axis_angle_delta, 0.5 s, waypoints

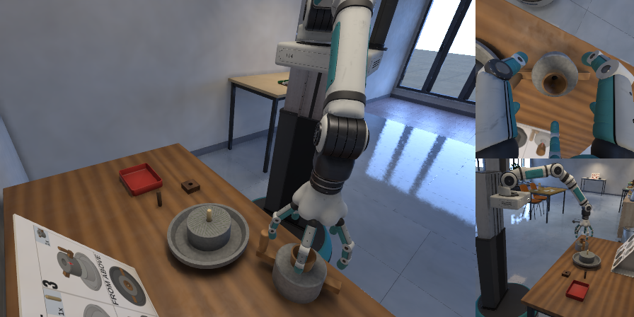R 640 269 883, 0 -1 -100, 72 69 -1, 139, tips 0 -78 147, 74 -24 147, 45 63 147, -46 63 147, -73 -24 147. Base. Camera 1055 334 1297, -73 -47 -50, -57 82 7

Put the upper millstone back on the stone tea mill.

position: 0.0 0.0 -3.9; rotation: 0.67 0.02 -0.74 0.7; gripper: 14.0; thumb: 0.0 0.0 0.0; index: 0.1 0.0 0.0; middle: 0.0 0.0 0.0; ring: 0.0 0.0 0.0; little: -0.1 0.0 0.0
base: 0.0 0.0 0.0
